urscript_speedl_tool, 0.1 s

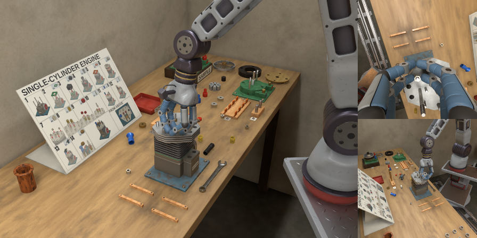R -13 571 884, -19 97 -13, -73 -6 68, 0, tips 18 -9 142, 18 5 141, -18 14 145, -18 -14 145. Base. Camera 761, 0 52 86, 100 0 0

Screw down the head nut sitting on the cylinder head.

speedl(in_tool([-0.003, -0.034, 0.009, 0.31, -0.53, -1.97]), a=5)
rq_move(255)
set_thumb([0.000, 0.000, 0.000])
set_index([0.000, 0.000, 0.000])
set_middle([0.000, 0.000, 0.000])
set_ring([0.000, 0.000, 0.000])
set_base([0.000, 0.000, 0.00])
